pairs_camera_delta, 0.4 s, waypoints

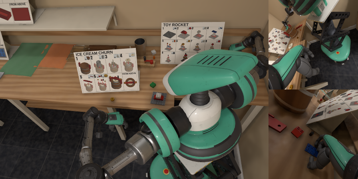R 726 -230 1415, 12 60 79, -97 -10 22, 27, tips 16 18 106, 16 76 107, 7 44 74, -10 40 66, -22 39 59. L -78 217 1051, 12 59 80, -96 28 -6, 29, tips 15 -16 124, 15 -77 125, 6 -43 74, -10 -40 66, -22 -39 59. Base. Camera 1076, -12 -59 -79

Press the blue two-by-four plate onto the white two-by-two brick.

R: position x=+0 y=+0 z=+0 grip=-8 thumb thumb_x=+1 thumb_y=+5 thumb_z=+0 index index_x=+1 index_y=-7 index_z=+0 middle middle_x=+0 middle_y=+0 middle_z=+0 ring ring_x=+0 ring_y=+0 ring_z=+0 little little_x=+0 little_y=+0 little_z=+0 | L: position x=+0 y=+0 z=+0 grip=+1 thumb thumb_x=+0 thumb_y=+0 thumb_z=+0 index index_x=+0 index_y=+0 index_z=+0 middle middle_x=+0 middle_y=-1 middle_z=-1 ring ring_x=+0 ring_y=+0 ring_z=+0 little little_x=+0 little_y=+0 little_z=-1 | base forward=+0 left=+0 turn_left=+0.0
